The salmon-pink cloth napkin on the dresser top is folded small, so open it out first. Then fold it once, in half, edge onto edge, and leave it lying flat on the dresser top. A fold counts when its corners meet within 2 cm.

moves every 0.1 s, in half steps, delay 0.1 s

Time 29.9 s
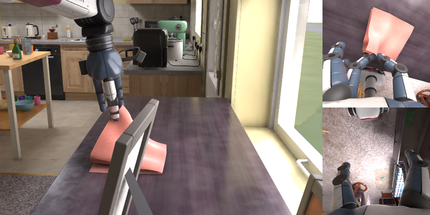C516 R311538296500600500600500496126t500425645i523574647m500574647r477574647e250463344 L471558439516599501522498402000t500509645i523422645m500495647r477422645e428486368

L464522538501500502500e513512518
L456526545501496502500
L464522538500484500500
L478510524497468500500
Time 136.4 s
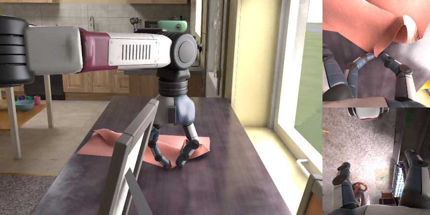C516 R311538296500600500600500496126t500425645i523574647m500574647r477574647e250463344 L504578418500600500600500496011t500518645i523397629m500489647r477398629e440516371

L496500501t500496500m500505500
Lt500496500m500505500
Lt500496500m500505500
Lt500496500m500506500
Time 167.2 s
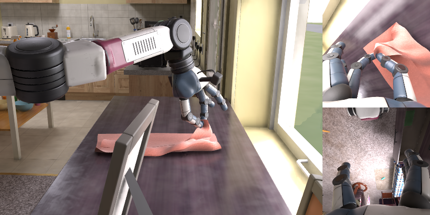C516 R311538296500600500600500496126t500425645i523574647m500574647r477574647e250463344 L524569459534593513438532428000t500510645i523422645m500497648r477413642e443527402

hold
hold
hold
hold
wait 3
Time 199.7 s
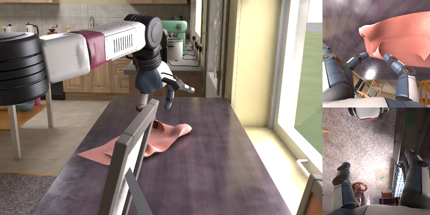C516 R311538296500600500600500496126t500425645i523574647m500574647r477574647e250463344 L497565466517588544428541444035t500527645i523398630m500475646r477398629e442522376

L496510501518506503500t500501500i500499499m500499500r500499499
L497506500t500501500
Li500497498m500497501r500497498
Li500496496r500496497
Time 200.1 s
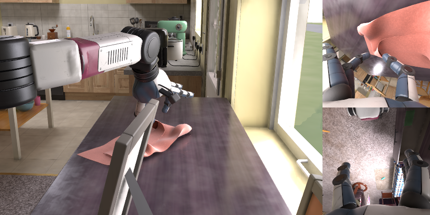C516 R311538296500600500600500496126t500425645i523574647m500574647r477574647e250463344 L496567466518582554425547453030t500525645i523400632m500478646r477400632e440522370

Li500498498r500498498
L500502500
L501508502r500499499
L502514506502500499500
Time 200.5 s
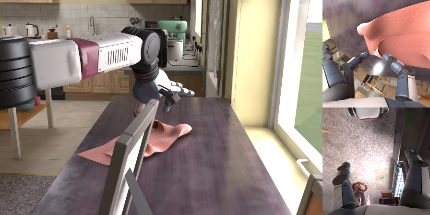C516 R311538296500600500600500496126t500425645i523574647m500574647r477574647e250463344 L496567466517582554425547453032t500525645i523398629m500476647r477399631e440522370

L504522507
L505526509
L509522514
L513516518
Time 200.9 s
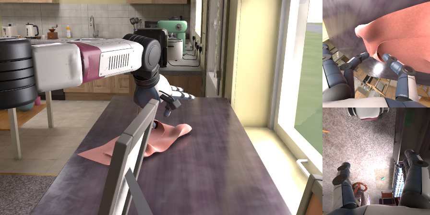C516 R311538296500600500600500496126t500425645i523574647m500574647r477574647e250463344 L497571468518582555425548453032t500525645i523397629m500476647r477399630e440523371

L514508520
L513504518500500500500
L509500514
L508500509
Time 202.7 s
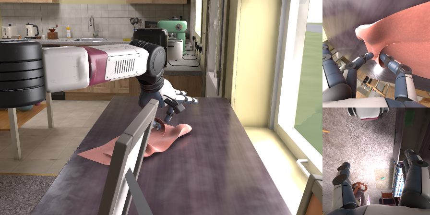C516 R311538296500600500600500496126t500425645i523574647m500574647r477574647e250463344 L499574472518582555425547453013t500518645i523397629m500487647r477399630e442524376

L497502497t500494500m500506500
L496502498t500494500m500506500
L496502498t500494500m500506500
Lt500494500m500506500
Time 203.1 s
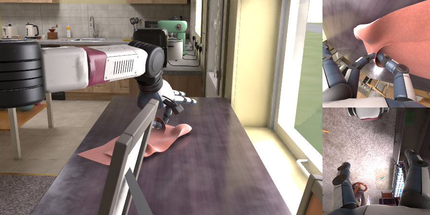C516 R311538296500600500600500496126t500425645i523574647m500574647r477574647e250463344 L499575472518582555425547453000t500512645i523397629m500494647r477399630e441524376

Lt500493499m500506499
Lt500496498m500506497r500499499
Lt500490496i500502502m500515493r500501500
Lt500484492i500506505m500524487r500503503
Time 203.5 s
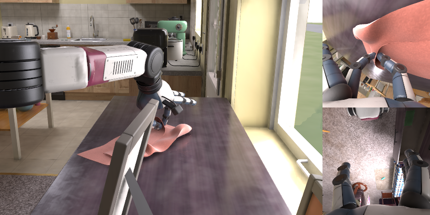C516 R311538296500600500600500496126t500425645i523574647m500574647r477574647e250463344 L498575472518582555425547453000t500511647i523398629m500494649r477399631e441524375

Lt500481490m500528484r500506504
Li500506505r500506505
Lt500481491i500506505r500506505
Li500507505r500507504
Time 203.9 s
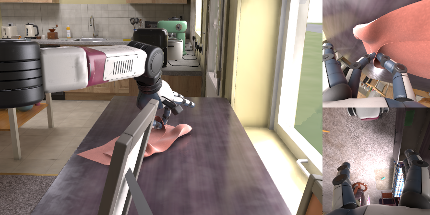C516 R311538296500600500600500496126t500425645i523574647m500574647r477574647e250463344 L498575472518582555425547453000t500510646i523404634m500495648r477406636e441524375

Lt500482491i500507505r500504503
Lr500504503
Li500505503r500506503
Lr500502501
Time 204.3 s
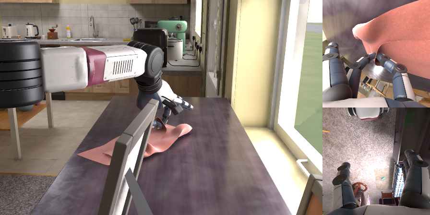C516 R311538296500600500600500496126t500425645i523574647m500574647r477574647e250463344 L498575472518582555425547453000t500510646i523411640m500495648r477411640e441524375

hold
Li500504502r500502501
hold
Li500504502
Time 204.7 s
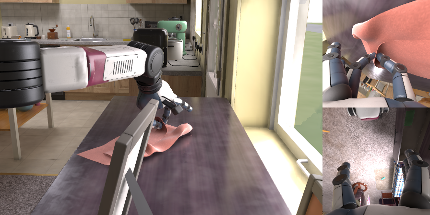C516 R311538296500600500600500496126t500425645i523574647m500574647r477574647e250463344 L498575472518582555425547453000t500509646i523415642m500495648r477415642e441524375

Li500503502r500503501
Li500503501
Lr500503501
Lr500504502
Li500502501
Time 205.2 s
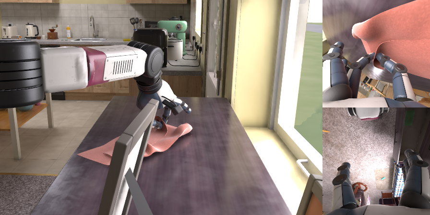C516 R311538296500600500600500496126t500425645i523574647m500574647r477574647e250463344 L498575472518582555425547453000t500509645i523420644m500495648r477419644e441524375

hold
Li500502501r500501500
hold
hold
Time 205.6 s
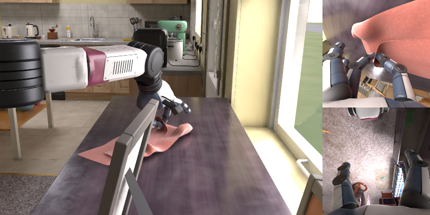C516 R311538296500600500600500496126t500425645i523574647m500574647r477574647e250463344 L498575472518582555425547453000t500509645i523422645m500494648r477422645e441524375

hold
hold
hold
hold
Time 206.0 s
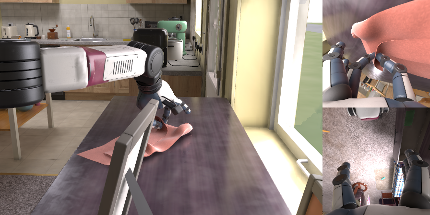C516 R311538296500600500600500496126t500425645i523574647m500574647r477574647e250463344 L498575472518582555425547453000t500509645i523422645m500494648r477423645e441524375

hold
hold
hold
hold
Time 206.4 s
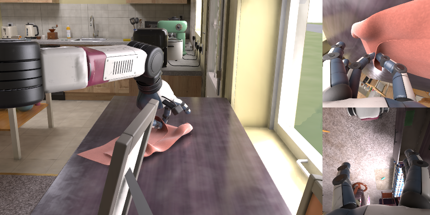C516 R311538296500600500600500496126t500425645i523574647m500574647r477574647e250463344 L498575472518582555425547453000t500508645i523422645m500494648r477423645e441524375

hold
hold
hold
hold
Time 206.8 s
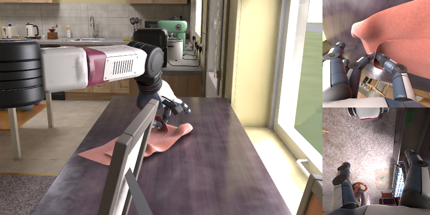C516 R311538296500600500600500496126t500425645i523574647m500574647r477574647e250463344 L498575472518582555425547453000t500508645i523422645m500494648r477423645e441524375

hold
hold
hold
hold
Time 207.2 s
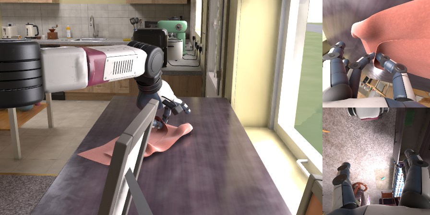C516 R311538296500600500600500496126t500425645i523574647m500574647r477574647e250463344 L498575472518582555425547453000t500508645i523422645m500494649r477423645e441524375

hold
hold
hold
hold
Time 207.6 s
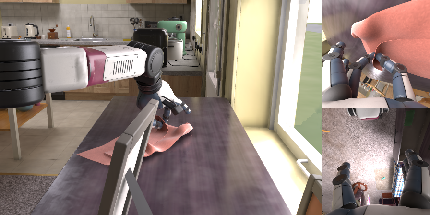C516 R311538296500600500600500496126t500425645i523574647m500574647r477574647e250463344 L498575472518582555425547453000t500508645i523422645m500494649r477423645e441524375

hold
hold
hold
hold
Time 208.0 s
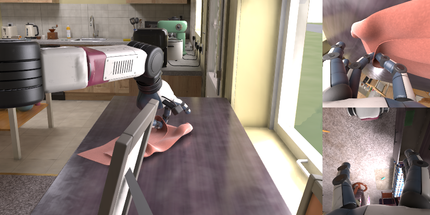C516 R311538296500600500600500496126t500425645i523574647m500574647r477574647e250463344 L498575472518582555425547453000t500508645i523422645m500494649r477423645e441524375

hold
hold
hold
hold
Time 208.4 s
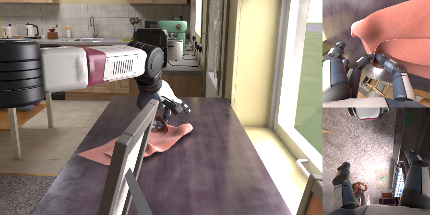C516 R311538296500600500600500496126t500425645i523574647m500574647r477574647e250463344 L498575472518582555425547453000t500508645i523422645m500494649r477423645e441524375

hold
hold
hold
hold
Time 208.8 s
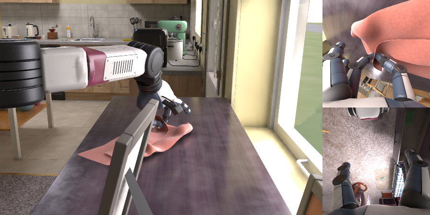C516 R311538296500600500600500496126t500425645i523574647m500574647r477574647e250463344 L498575472518582555425547453000t500508645i523422645m500493649r477423645e441524375

hold
hold
hold
hold
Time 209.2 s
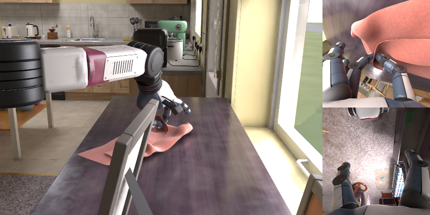C516 R311538296500600500600500496126t500425645i523574647m500574647r477574647e250463344 L498575472518582555425547453000t500507645i523422645m500493649r477423645e441524375

hold
hold
hold
hold
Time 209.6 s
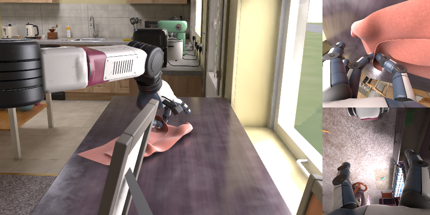C516 R311538296500600500600500496126t500425645i523574647m500574647r477574647e250463344 L498575472518582555425547453000t500507645i523422645m500493649r477423645e441524375

hold
hold
hold
hold
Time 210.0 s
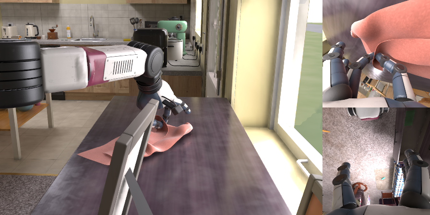C516 R311538296500600500600500496126t500425645i523574647m500574647r477574647e250463344 L498575472518582555425547453000t500507645i523422645m500493649r477423645e441524375

hold
hold
hold
hold
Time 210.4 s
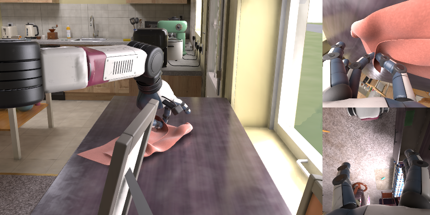C516 R311538296500600500600500496126t500425645i523574647m500574647r477574647e250463344 L498575472518582555425547453000t500507644i523422645m500493649r477423645e441524375

hold
hold
hold
hold
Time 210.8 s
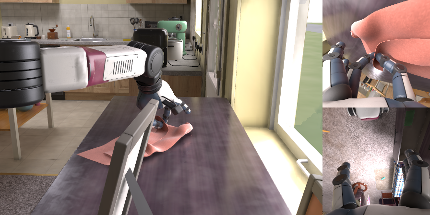C516 R311538296500600500600500496126t500425645i523574647m500574647r477574647e250463344 L498575472518582555425547453000t500507644i523422645m500493649r477423645e441524375

hold
hold
hold
hold
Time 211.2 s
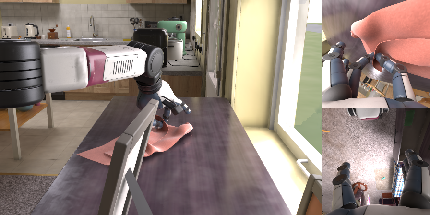C516 R311538296500600500600500496126t500425645i523574647m500574647r477574647e250463344 L498575472518582555425547453000t500507644i523422645m500493649r477423645e441524375

hold
hold
hold
hold
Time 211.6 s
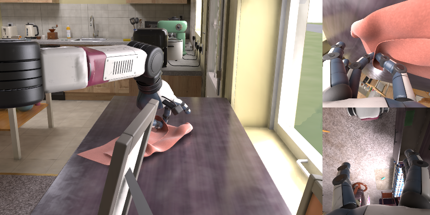C516 R311538296500600500600500496126t500425645i523574647m500574647r477574647e250463344 L498575472518582555425547453000t500507644i523422645m500493649r477423645e441524375

hold
hold
hold
hold
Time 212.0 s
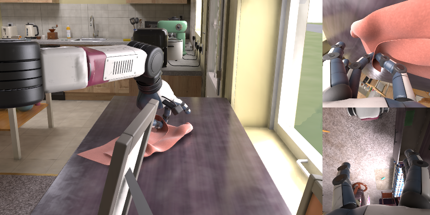C516 R311538296500600500600500496126t500425645i523574647m500574647r477574647e250463344 L498575472518582555425547453000t500507644i523422645m500493649r477423645e441524375

hold
hold
hold
hold
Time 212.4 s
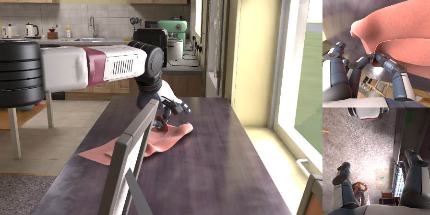C516 R311538296500600500600500496126t500425645i523574647m500574647r477574647e250463344 L498575472518582555425547453000t500507644i523422645m500493649r477423645e441524375

hold
hold
hold
hold
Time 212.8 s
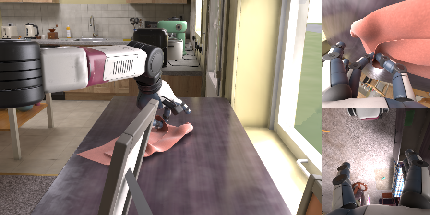C516 R311538296500600500600500496126t500425645i523574647m500574647r477574647e250463344 L498575472518582555425547453000t500507644i523422645m500493649r477423645e441524375

hold
hold
hold
Lt500485493
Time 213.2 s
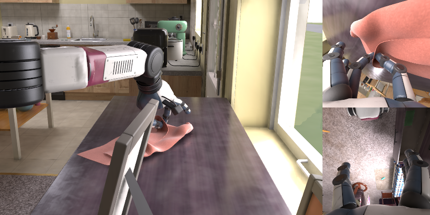C516 R311538296500600500600500496126t500425645i523574647m500574647r477574647e250463344 L498575472518582555425547453000t500507644i523422645m500493649r477423645e441524375

hold
hold
hold
hold
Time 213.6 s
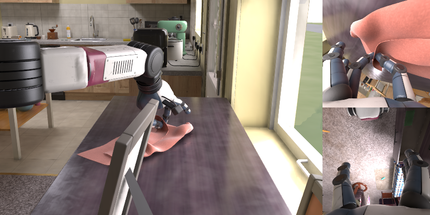C516 R311538296500600500600500496126t500425645i523574647m500574647r477574647e250463344 L498575472518582555425547453000t500507644i523422645m500493649r477423645e441524375

hold
hold
hold
hold
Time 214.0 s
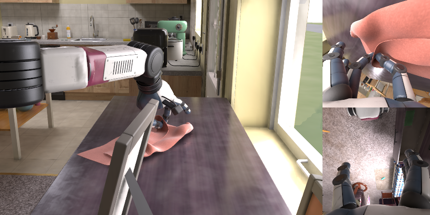C516 R311538296500600500600500496126t500425645i523574647m500574647r477574647e250463344 L498575472518582555425547453000t500507645i523422645m500493649r477423645e441524375

hold
hold
hold
hold
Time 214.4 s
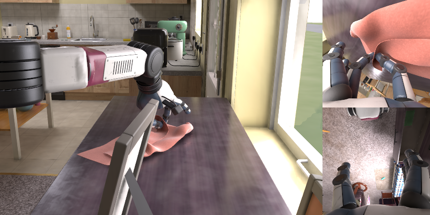C516 R311538296500600500600500496126t500425645i523574647m500574647r477574647e250463344 L498575472518582555425547453000t500507645i523422645m500493649r477423645e441524375

hold
hold
hold
hold
